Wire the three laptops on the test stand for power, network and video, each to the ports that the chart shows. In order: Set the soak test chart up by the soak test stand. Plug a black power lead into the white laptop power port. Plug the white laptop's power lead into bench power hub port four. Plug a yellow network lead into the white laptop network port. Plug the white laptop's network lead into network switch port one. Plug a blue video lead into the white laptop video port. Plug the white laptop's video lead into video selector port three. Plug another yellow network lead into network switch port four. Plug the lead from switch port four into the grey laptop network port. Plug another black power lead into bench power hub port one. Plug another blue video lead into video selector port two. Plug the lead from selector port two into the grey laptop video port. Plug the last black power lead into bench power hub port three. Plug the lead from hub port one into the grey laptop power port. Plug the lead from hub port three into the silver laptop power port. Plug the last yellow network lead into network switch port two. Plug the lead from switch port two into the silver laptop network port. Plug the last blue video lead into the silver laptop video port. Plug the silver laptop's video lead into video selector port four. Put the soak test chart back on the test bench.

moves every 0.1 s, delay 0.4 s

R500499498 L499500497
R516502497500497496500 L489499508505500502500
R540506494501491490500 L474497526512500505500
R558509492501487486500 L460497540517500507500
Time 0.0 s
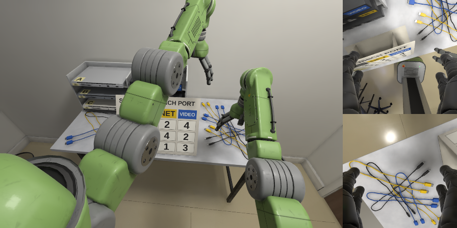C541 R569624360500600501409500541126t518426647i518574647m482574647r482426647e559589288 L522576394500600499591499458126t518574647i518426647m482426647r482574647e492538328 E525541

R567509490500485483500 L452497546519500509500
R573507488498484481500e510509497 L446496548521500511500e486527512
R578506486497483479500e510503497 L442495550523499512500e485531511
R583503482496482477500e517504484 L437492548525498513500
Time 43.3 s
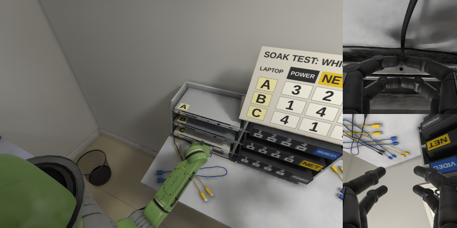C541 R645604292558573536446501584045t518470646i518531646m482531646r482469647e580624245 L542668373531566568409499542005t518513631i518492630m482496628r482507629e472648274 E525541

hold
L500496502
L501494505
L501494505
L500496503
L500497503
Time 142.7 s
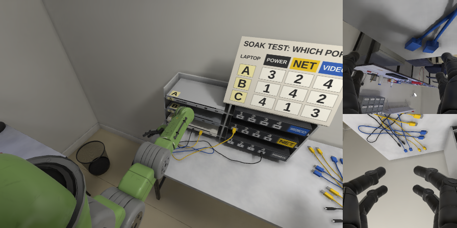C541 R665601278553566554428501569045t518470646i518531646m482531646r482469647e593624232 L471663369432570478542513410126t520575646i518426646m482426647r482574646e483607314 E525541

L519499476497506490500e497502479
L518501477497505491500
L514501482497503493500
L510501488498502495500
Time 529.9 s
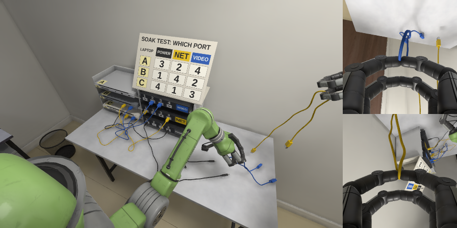C541 R613561347455564563419501442000t518492631i518507631m482505631r482495631e597568265 L569631332570570489517499599000t519507630i518495630m482495631r482505631e481625287 E525541

R498499499
R497499499
hold
hold
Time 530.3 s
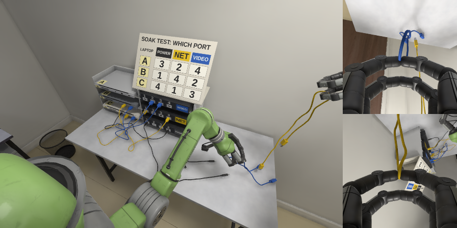C541 R613561347455564563419501442000t518492631i518507631m482505631r482495631e597568265 L569631332570570489517499599000t519507630i518495630m482495631r482505631e481625287 E525541

hold
hold
hold
hold
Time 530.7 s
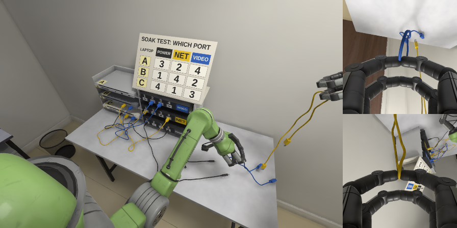C541 R613561347455564563419501442000t518492631i518507631m482505631r482495631e597569265 L568631332570570489517499599000t519507630i518495630m482495631r482505631e481625287 E525541

hold
hold
hold
hold
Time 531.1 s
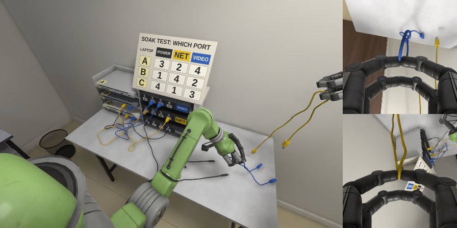C541 R613561347455564563419501442000t518492631i518507631m482505631r482495631e597569265 L569631332570570489517499599000t519507630i518495630m482495631r482505631e481625287 E525541

hold
hold
hold
hold
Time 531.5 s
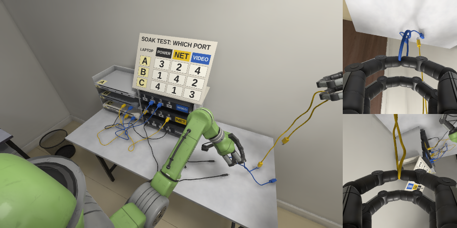C541 R613561347455564563419501442000t518492631i518507631m482505631r482495631e597569265 L569631332570570489517499599000t519507630i518495630m482495631r482505631e481625287 E525541

hold
hold
hold
hold
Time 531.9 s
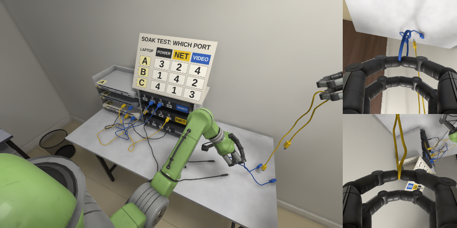C541 R613561347455564563419501442000t518492631i518507631m482505631r482495631e597569265 L569631332570570489517499599000t519507630i518495630m482495631r482505631e481625287 E525541

hold
hold
hold
hold
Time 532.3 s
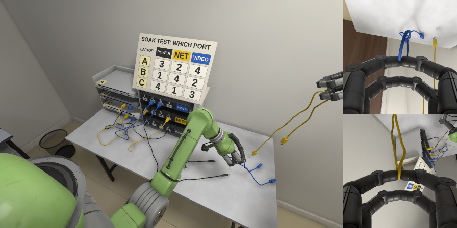C541 R613561347455564563419501442000t518492631i518507631m482505631r482495631e597569265 L569631332570570489517499599000t519507630i518495630m482495631r482505631e481625287 E525541

hold
hold
hold
hold
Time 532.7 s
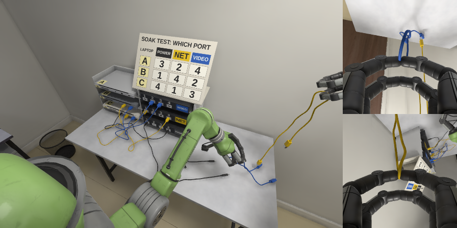C541 R613561347455564563419501442000t518492631i518507631m482505631r482495631e597569265 L569631332570570489517499599000t519507630i518496630m482495631r482505631e481625287 E525541

hold
hold
hold
hold
